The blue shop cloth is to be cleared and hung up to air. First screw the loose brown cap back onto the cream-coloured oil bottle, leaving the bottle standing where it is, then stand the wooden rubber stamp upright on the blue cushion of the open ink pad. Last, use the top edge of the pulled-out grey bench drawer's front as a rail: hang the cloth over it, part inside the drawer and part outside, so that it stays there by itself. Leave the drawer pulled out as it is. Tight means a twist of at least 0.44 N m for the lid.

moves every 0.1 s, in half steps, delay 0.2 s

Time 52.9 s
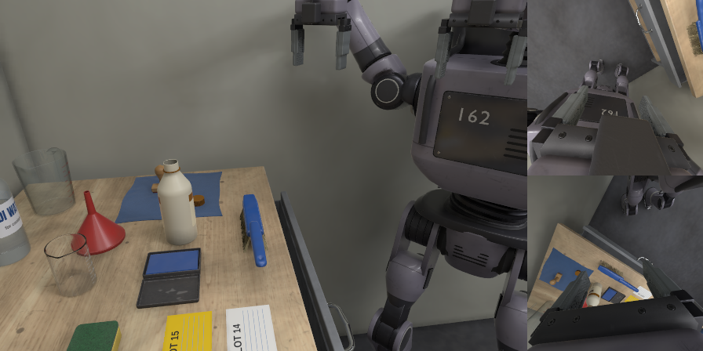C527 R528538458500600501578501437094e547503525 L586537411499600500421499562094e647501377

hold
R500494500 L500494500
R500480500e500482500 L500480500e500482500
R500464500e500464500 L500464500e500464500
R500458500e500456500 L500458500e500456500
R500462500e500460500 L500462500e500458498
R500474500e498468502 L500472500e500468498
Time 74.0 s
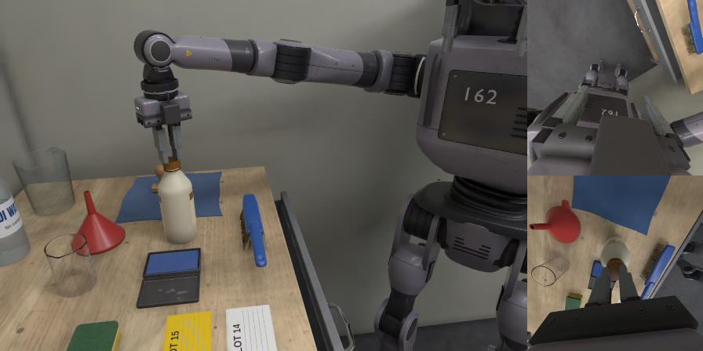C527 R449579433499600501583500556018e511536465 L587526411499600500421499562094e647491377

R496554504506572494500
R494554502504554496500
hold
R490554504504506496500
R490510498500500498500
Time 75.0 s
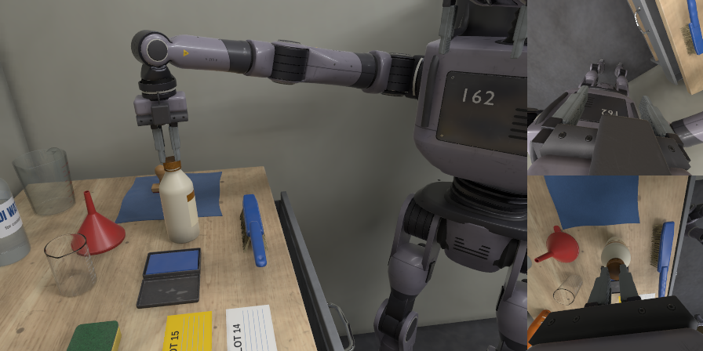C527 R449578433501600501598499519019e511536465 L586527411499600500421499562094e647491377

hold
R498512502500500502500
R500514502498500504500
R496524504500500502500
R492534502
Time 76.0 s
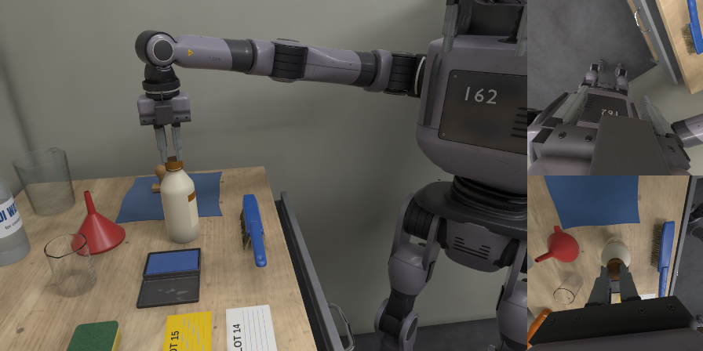C527 R450579433500600500598500518019e510536469 L587526411499600500421499562094e647490377

R488550504504510498500
R488552504504522498500
R488552504504532498500
R488552504504534496500
R488552504504524496500
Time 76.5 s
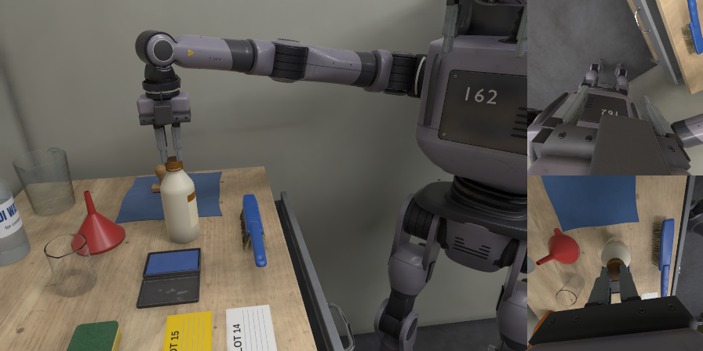C527 R450579433499600500599500512019e510536468 L587526411499600500421499562094e647491377

hold
hold
R486562507506520498500
R486566507506534498500
R490510498500498498500
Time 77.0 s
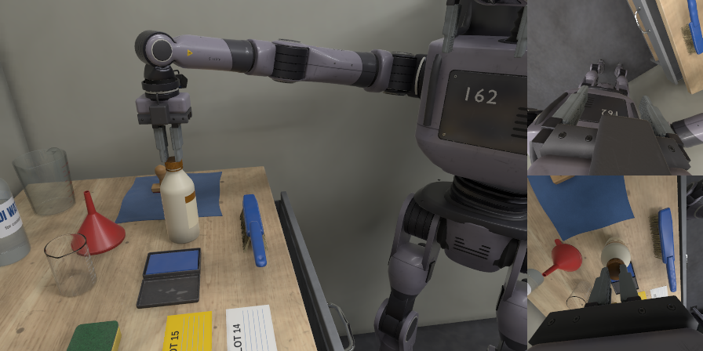C527 R449579433500600500600500497019e510536467 L587526411499600500421499562094e647491377

R488512498500498498500
hold
hold
hold
hold
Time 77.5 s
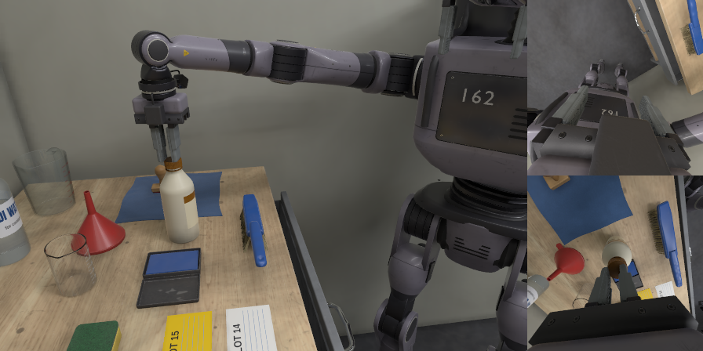C527 R448578433500600500599500488018e510536466 L586527411499600500421499562094e647491377

hold
R498502502500502500500
R498494502
R502492504498500500500
R508494504
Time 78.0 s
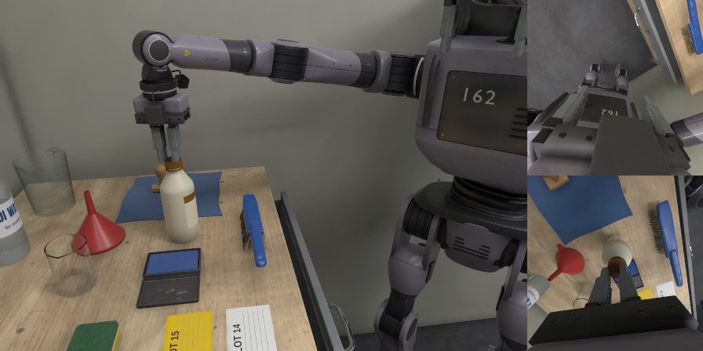C527 R448578433500600500599500487018e510536467 L586526411499600500421499562094e647491377

R504504504
R500512500
R498516500502500500500
R498516502502494500500
R498518502502456498500
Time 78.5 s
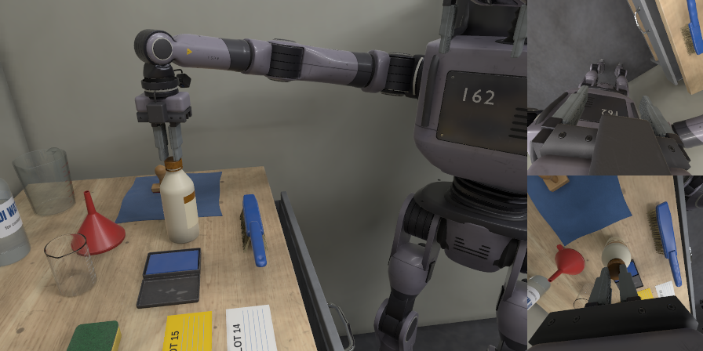C527 R449578433500600499599500487018e509536472 L586526411499600500421499562094e647491377

R496520502502422498500
R494534502502438498500
R492546502504476498500
R492550504506502498500
R490550504504512496500
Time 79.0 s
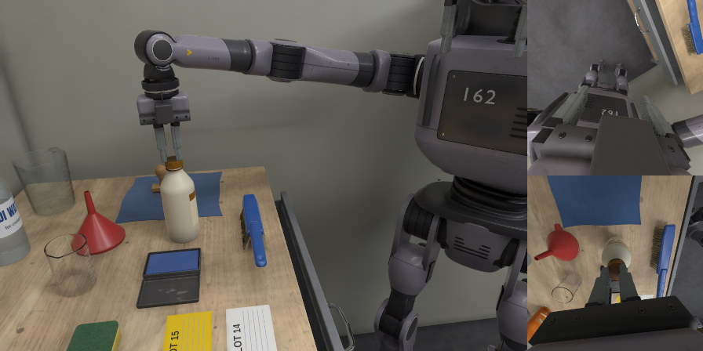C527 R449579434500600500597500525018e509536470 L586526411499600500421499562094e647490377

R490550504504510496500
hold
hold
R486564505506520496500
R484576507506534496500
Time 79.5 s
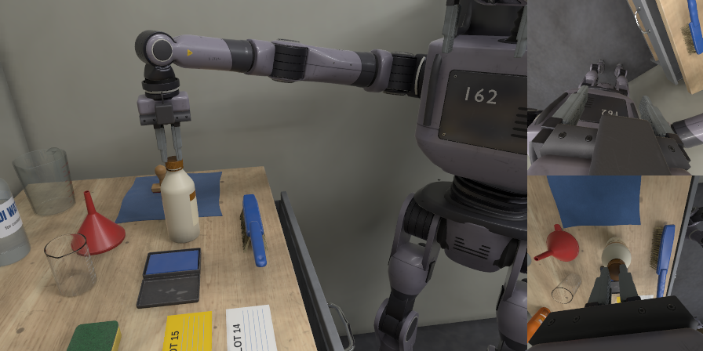C527 R449579434500600500598500522018e510536468 L587526411499600500421499562094e647491377

R484580507506526496500
R486512499500498498500
hold
hold
R500514500
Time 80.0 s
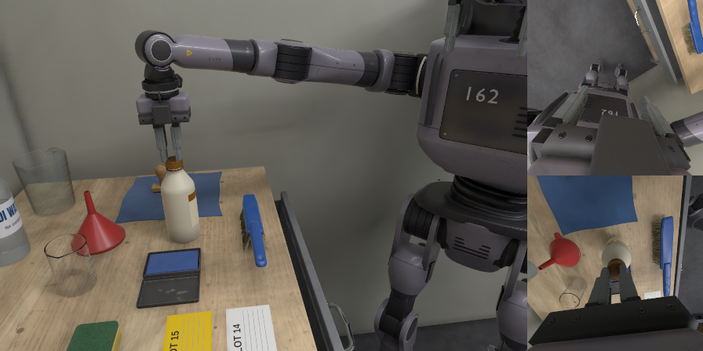C527 R449578434500600501599499511018e511536465 L587527411499600500421499562094e647491377

hold
hold
hold
hold
R496502500500500502500
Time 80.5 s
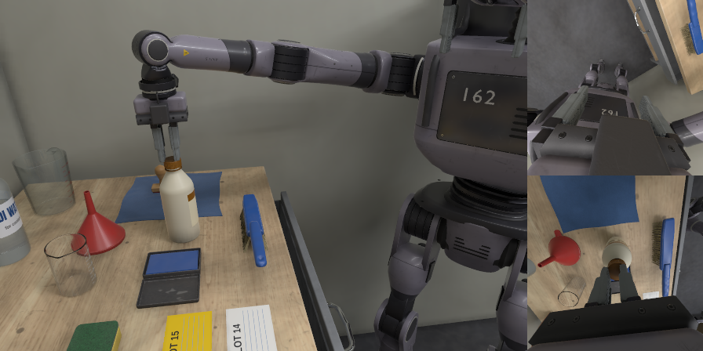C527 R448578433501600500599499512019e511536465 L586526411499600500421499562094e647491377

R500492500498500504500
R502478500
R502468506498496502500
R493474524502482506500
R482490551504466512500
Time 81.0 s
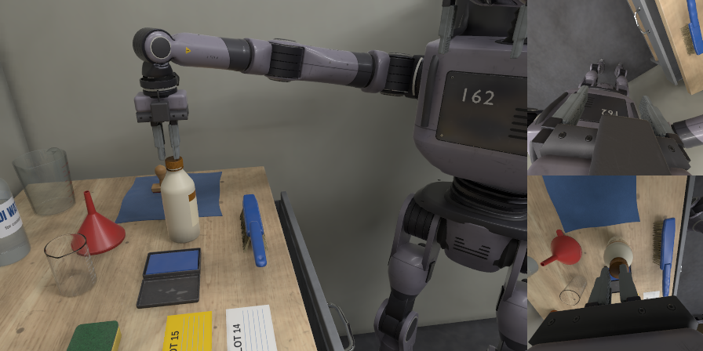C527 R448577433499600500599501512018e510535470 L585527411500600500421500562094e647491377

R475498575507452518500
R474498591511444522500
R476498595515440521500
R476504597517438519500
R476510599521438519500
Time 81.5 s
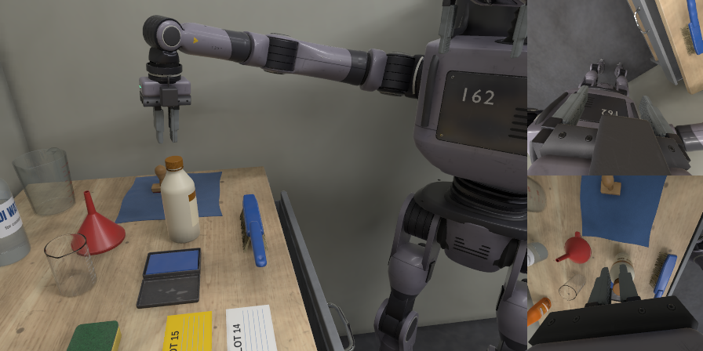C527 R444573448486599503588511545018e507534490 L586527411499600500421499562094e647491377

R478514599525438519500
R480520595527438521500
R478530589529440519500
R477546571523456513500
R478560551514474507500
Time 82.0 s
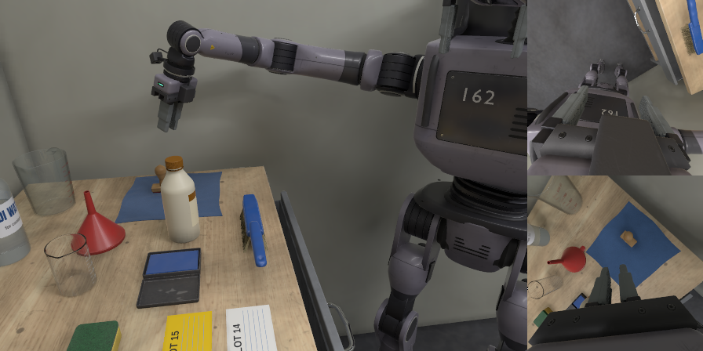C527 R438576475465593508546510588018e511541515 L586527411499600500421499562094e647491377

R481558527
R486546511502498500500
R494526502500500500500
hold
hold
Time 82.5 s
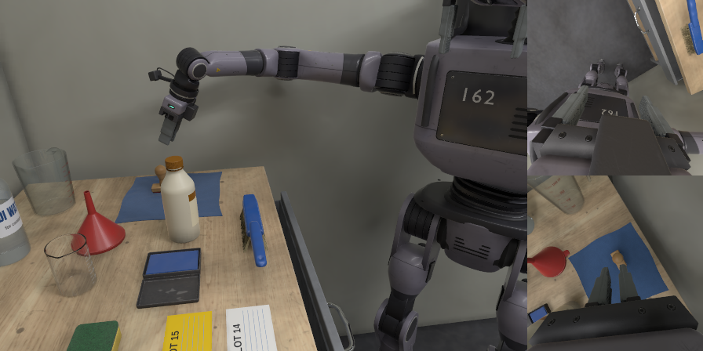C527 R433589487457590510524501597018e514546524 L586527411499600500421499562094e647491377

hold
R492522502500500500540
R484542505500500500540
R482552507500500500540
R482550507500500500529
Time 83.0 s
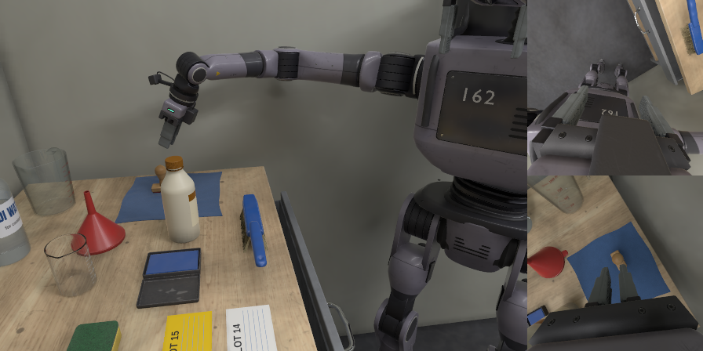C527 R432592487457590510524501597018e514546524 L586527411499600500421499562094e647491377

R482546507
R484542505
R484540505
R484538505e493500480
R484536503
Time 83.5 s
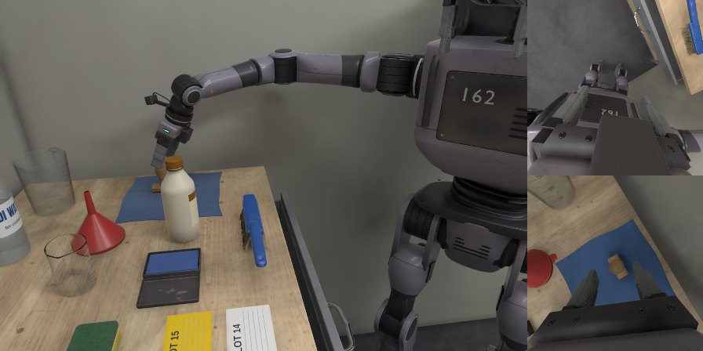C527 R428605489457590510524501597062e513548520 L586527411499600500421499562094e647491377

R484532503500500500500
R490520502
hold
R500500500
hold
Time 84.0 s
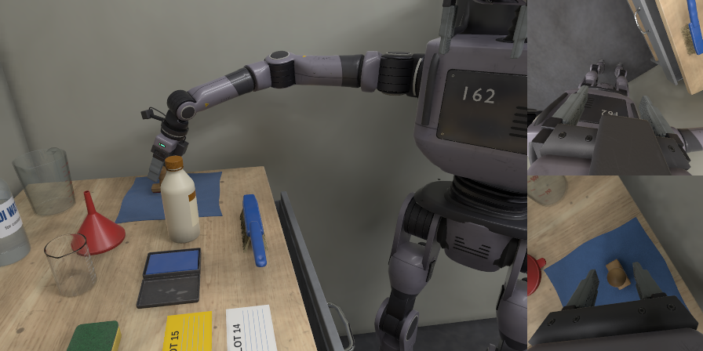C527 R424613490457590510524500597062e510549515 L586527411499600500421499562094e647490377

R500500500500500500460
R500500500500500500460
R500500500500500500460
R500500500500500500460
R500500500500500500470
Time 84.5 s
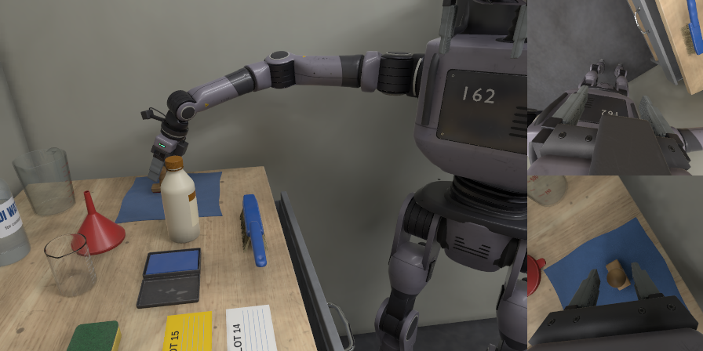C527 R424613490457590510524501597041e510549515 L586527411499600500421499562094e647490377

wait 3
R502496500
R506470498
R510440494
R517416483
R523408471
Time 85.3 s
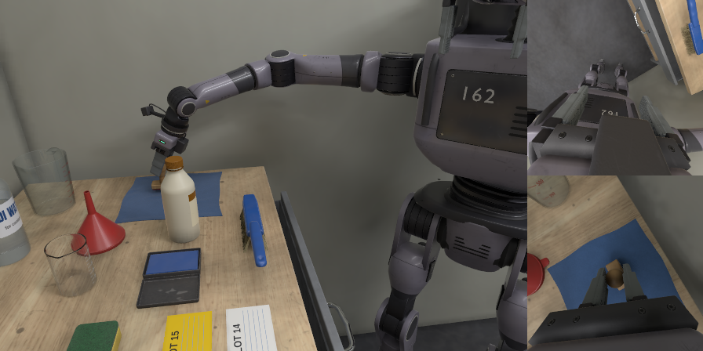C527 R424609490457590510524501597029e511548516 L586527411500600500421499562094e647490377

R526406459
R530410449
R532412441
R532416439e493470472
R532416439e491464464
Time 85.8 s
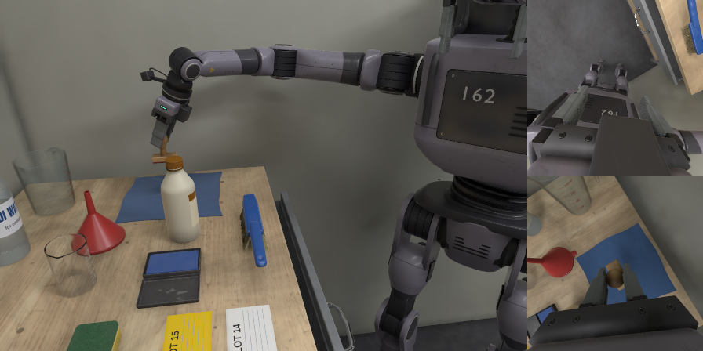C527 R431585479457590510524501597029e512544518 L586527411499600500421499562094e647490377

R532414439e492464462
R531422431
R531434421
R526452409
R522468401
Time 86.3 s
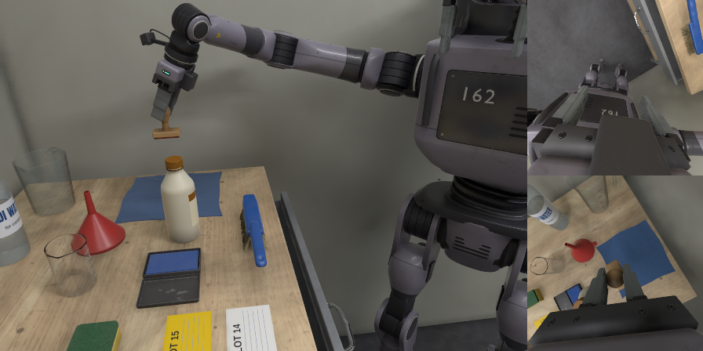C527 R440562461457590510524501597029e510535508 L586527411499600500421499562094e647490377

R520484395
R516496393
R514500391500500500500
R516502391
R516508393
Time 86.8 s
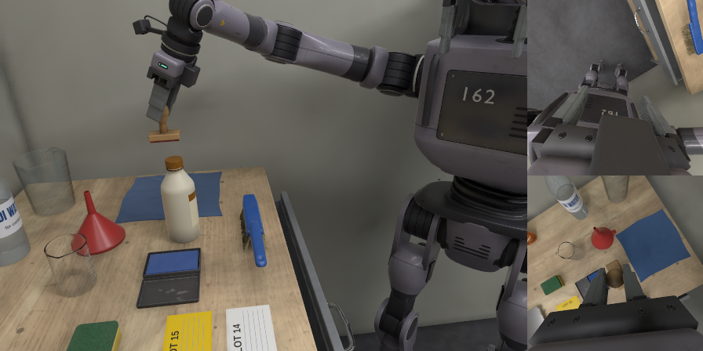C527 R445557434457590510524500597029e509528486 L586527411499600500421499562094e647490377

R514522399
R509552418
R506580442
R499598472
R498604490
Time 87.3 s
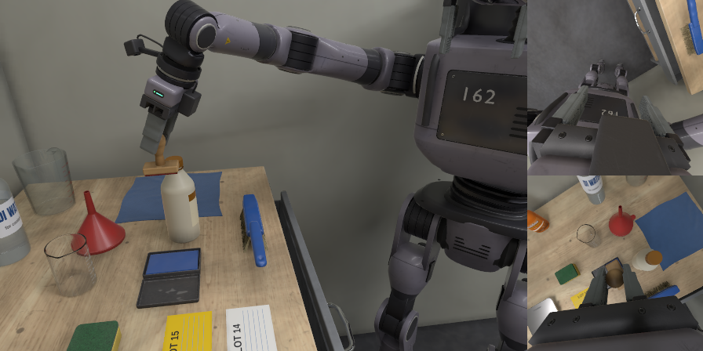C527 R448565408457590511524500597029e515529459 L586527411499600500421499562094e647490377

R496604500
R498600500500502500500
R498586500
R500570500
R500558502
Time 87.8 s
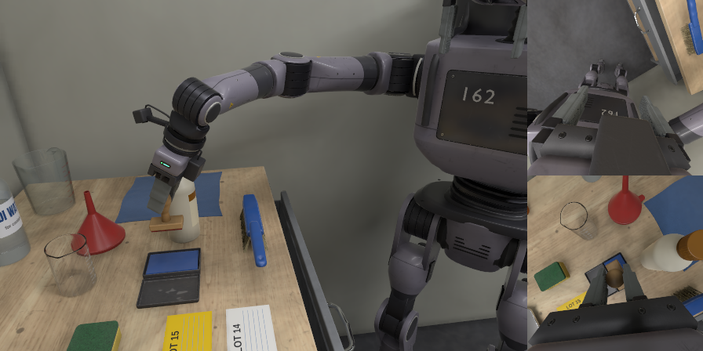C527 R448592406457590511525500597029e512542459 L586527411499600500421499562094e647490377

R500550500
R498530500
hold
hold
hold
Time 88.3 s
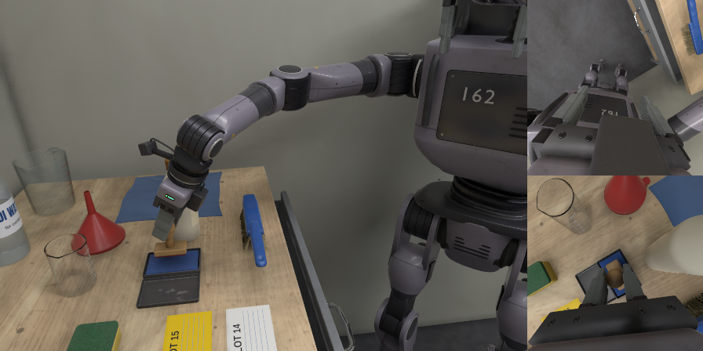C527 R448605406457590511525500597029e512549459 L586527411499600500421499562094e647490377

hold
R500510500
R502520500
R502522500
R500520500
R500516500
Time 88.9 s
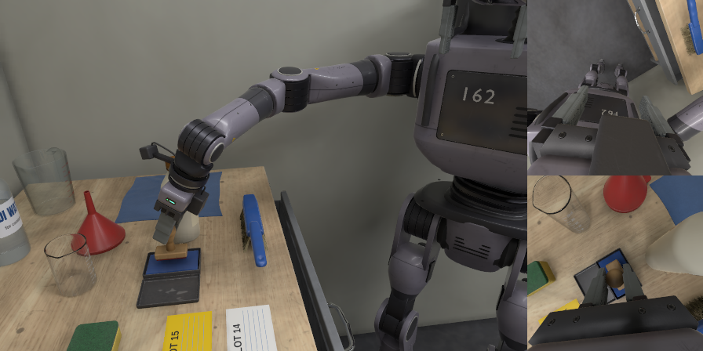C527 R448607406457590511525500597029e512550459 L586527411499600500421499562094e647490377

R500512500
R500508500
hold
hold
hold
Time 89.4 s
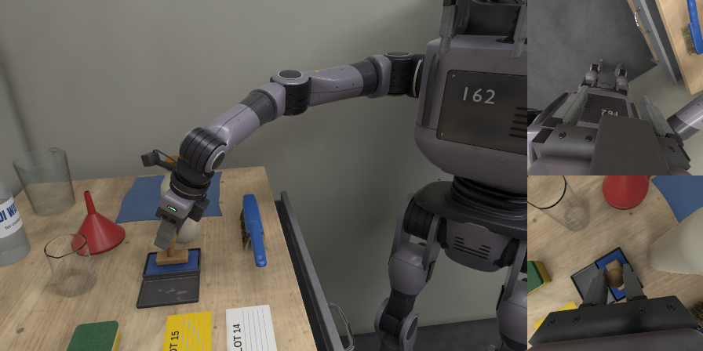C527 R448610406457589511525500597029e512551458 L586527411499600500421499562094e647490377

R500504500500500498527
hold
hold
hold
hold
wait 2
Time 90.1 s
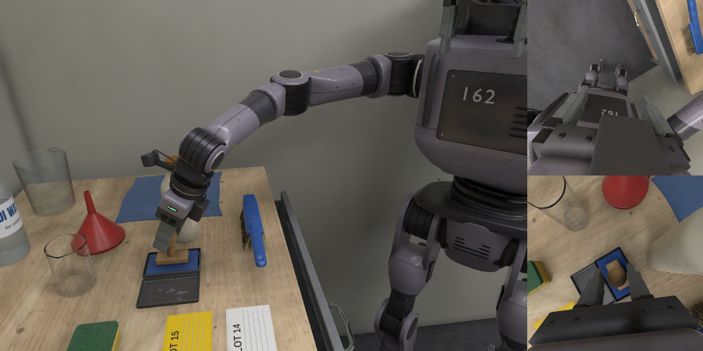C527 R448610406457590511525500597055e512551458 L586527411499600500421499562094e647490377

hold
R504484500
R510456498
R522434501502494498500
R538424506506484494500e487452537
R559436516511464486500e484454553
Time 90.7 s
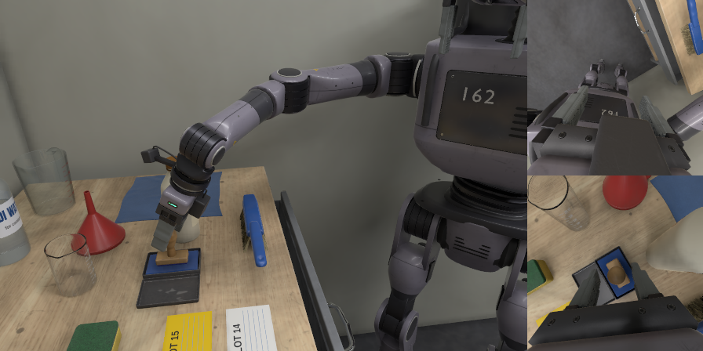C527 R449606406457590511525500597056e512549459 L586527411499600500421499562094e647490377

R577460527519438473500
R582482541525418467500
R576492549523410465500
R560498560519410467500
R539502568517408475500
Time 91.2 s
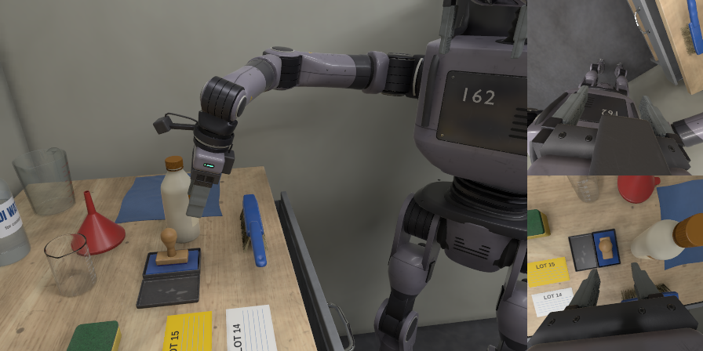C527 R465593411469595507481487597056e508540475 L586527411499600500421499562094e647491377

R519506577513404479500
R504508586511404482500
R496512590509404482500
R492514588507404484500
R487518583505404484500
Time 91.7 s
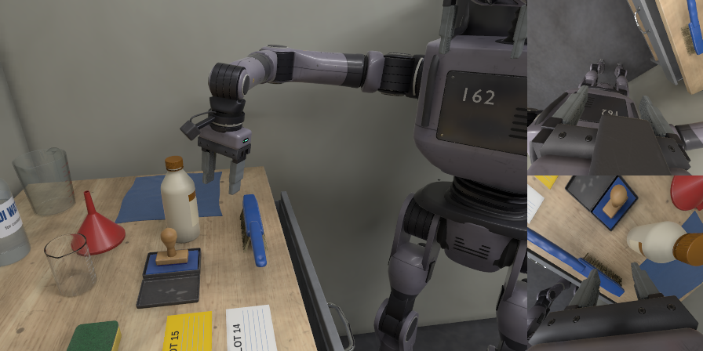C527 R474593430487599502411487544056e506542496 L586527411499600500421499562094e647491377

R479524577501404486500e512508550
R467536569502408490500e512504538
R454548562500414496500e507508524
R454550550500426498500e500514508
R461544534502444500500
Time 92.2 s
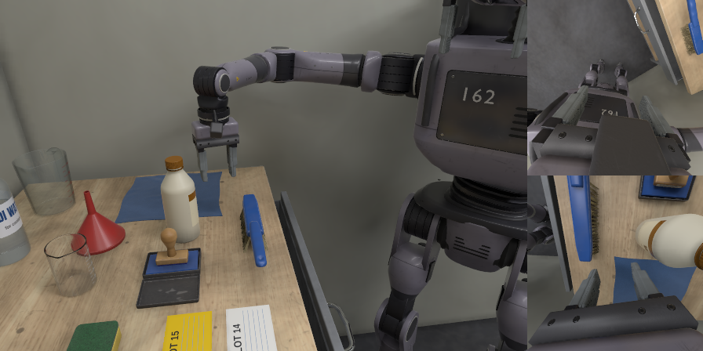C527 R470599452499600500409499459056e509545512 L586527411499600500421499562094e647490377

R473528517502464502500
R488512506500484502500
hold
R500500500
hold
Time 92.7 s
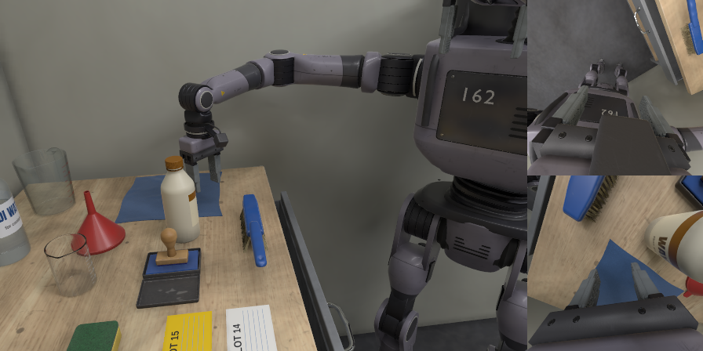C527 R461608460500600500436500423056e510547513 L586527411499600500421499562094e647490377

R500514498
R498540498
R498556498
R498558498
R498548500
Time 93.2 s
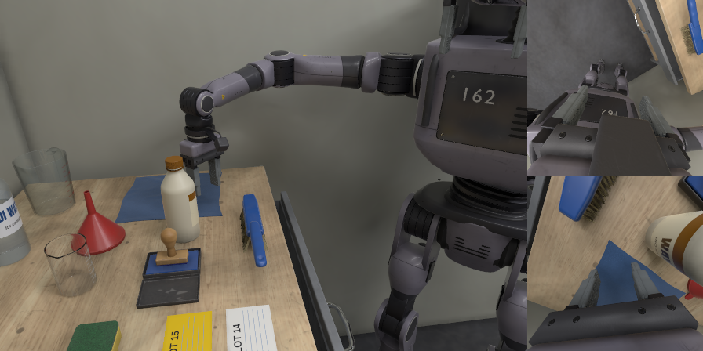C527 R461612460500600500436500423056e509548512 L586527411499600500421499562094e647490377

R498532500
R500522498
R500522500
R500516500
R500506500
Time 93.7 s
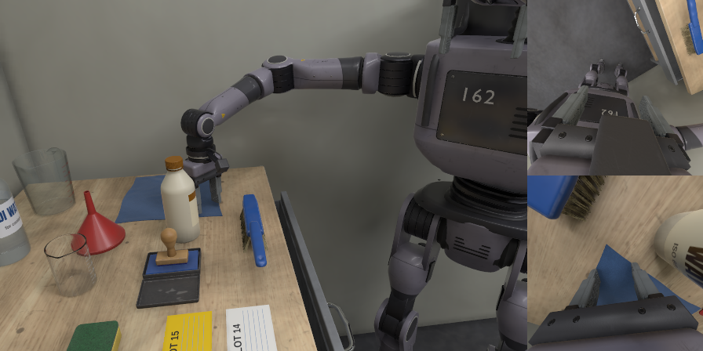C527 R460624460500600500436500423056e509551510 L586527411499600500421499562094e647490377

hold
hold
R500504500
R500506500
R500506500
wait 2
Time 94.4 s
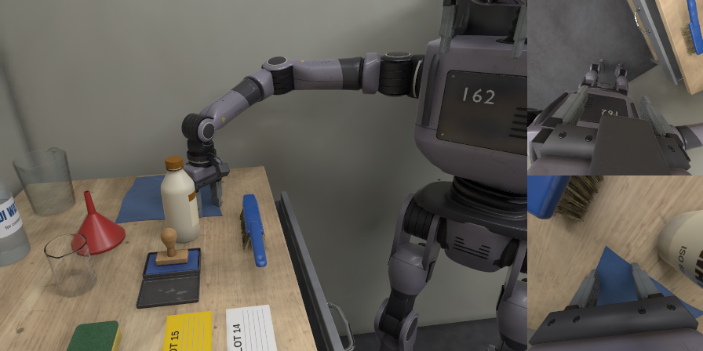C527 R460626460500600500436500424056e509552510 L586527411499600500421499562094e647490377

R500506500500500500490
R500506500500500500490
R500506500500500500490
hold
R500506500500500500490
R500506500500500500490
R500506500500500500490
hold
R500506500500500500490
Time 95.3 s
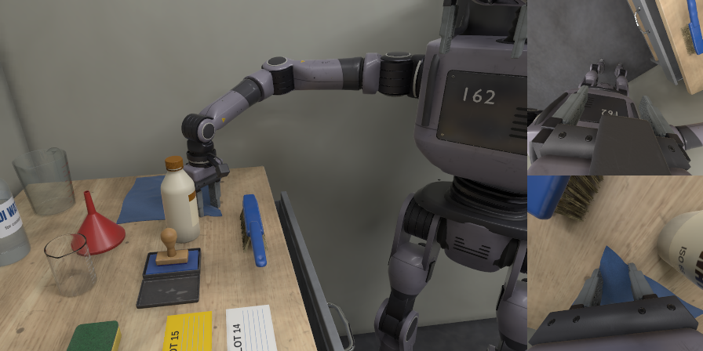C527 R460626460500600500436500424047e509552509 L586527411499600500421499562094e647490377

R500506500500500500490
R500506500500500500490
R500506500500500500490
R500506502500500500491
R500506502500500500491
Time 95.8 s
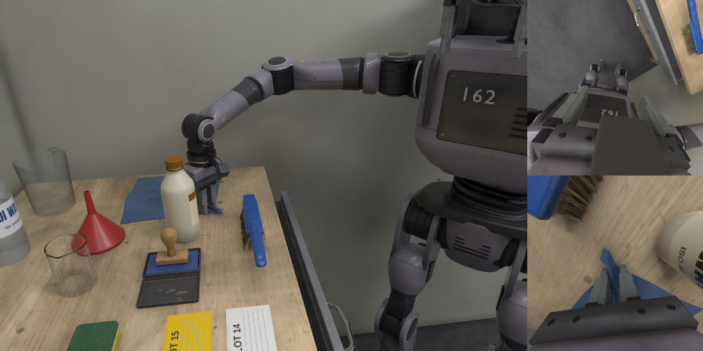C527 R460626460500600500436500424019e509552509 L586527411499600500421499562094e647490377

R500506502500500500495
hold
hold
hold
hold
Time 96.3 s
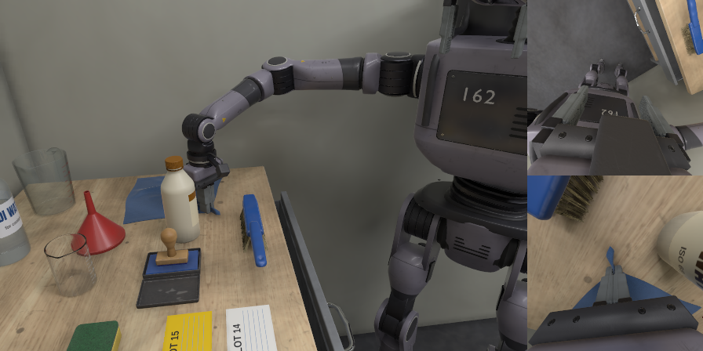C527 R460626460499600500436500424003e509552510 L586527411499600500421499562094e647490377

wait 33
R496482504500504498500
R492456506500508498500
R490432508500510500500
R492420510500510500500
R490410510500512500500
R488402510500516500500
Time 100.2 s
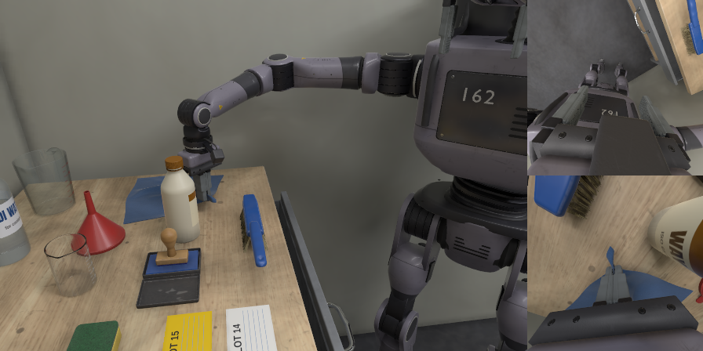C527 R459615461500600500431500427003e509550511 L586527411499600500421499562094e647490377

R494396510500516500500
R502394508502516500500
R512394506502516500500e502468498
R520396503500516500500
R532400501500516500500
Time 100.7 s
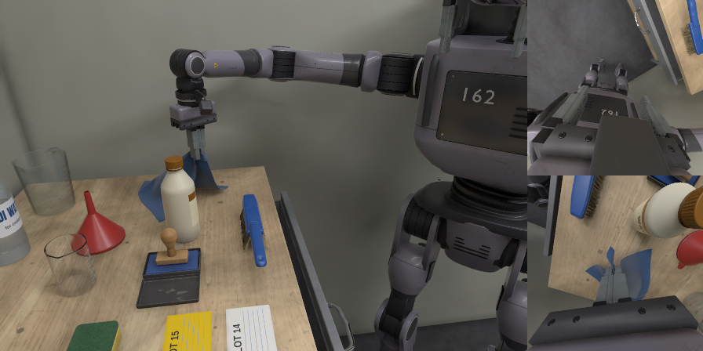C527 R458588464500600500422500438003e510544512 L586527411499600500421499562094e647490377

R540404498500516500500
R542412496502514500500
R542422494502512498500e508466500
R548428490500512498500e512448504
R561426483500516500500e520436509
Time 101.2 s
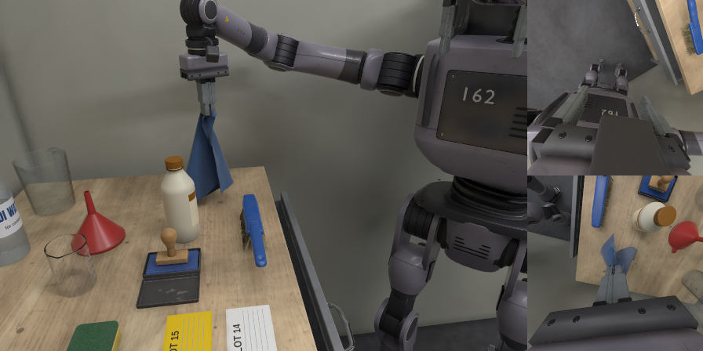C527 R467562463499600500414500449003e510537512 L586527411499600500421499562094e647490377

R573432477500518500500e524436509
R583442469500516500500e522448505
R586460460500516500500e516462499
R590476452500516500500e510470492
R588490448500516498500e505476486
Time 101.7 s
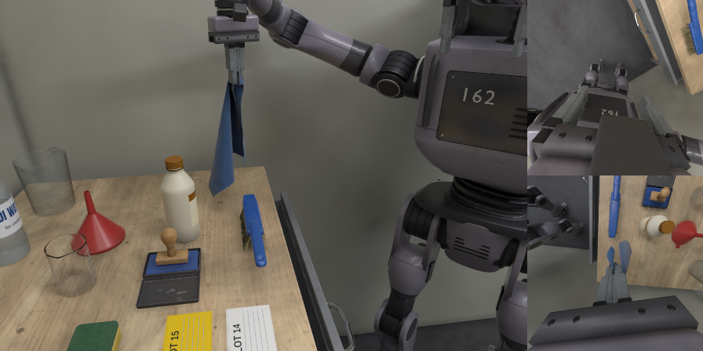C527 R486545457499600500407499462003e515522514 L586527411499600500421499562094e647491377

R580502447500514498500e503480482
R572514445498514500500e501482478
R568524445498512500500e501482474
R562530445498512498500e501482470
R558534444498512498500
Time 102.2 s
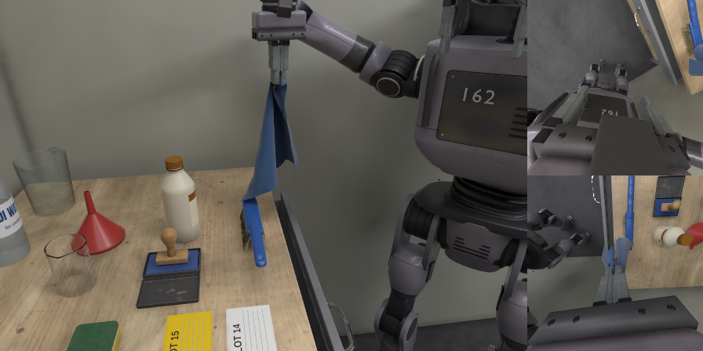C527 R508544443499600500403499476003e517515510 L586527411499600500421499562094e647490377

R554536446498512498500
R548532452500510498500
R540526460500508500500
R533522469498506500500
R523516479498504500500
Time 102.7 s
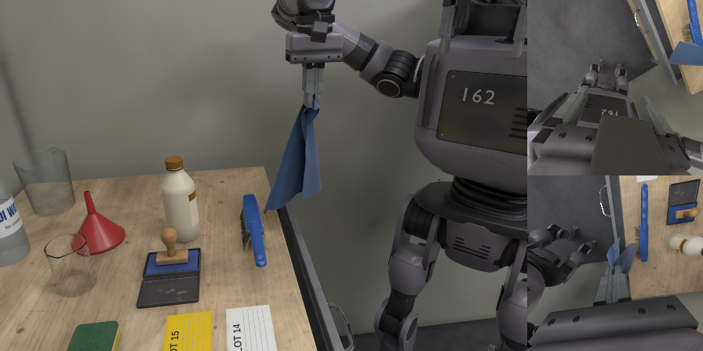C527 R522553430500600501401500487003e517511501 L586527411499600500421499562094e647490377

R510506490
hold
R500500500
hold
hold
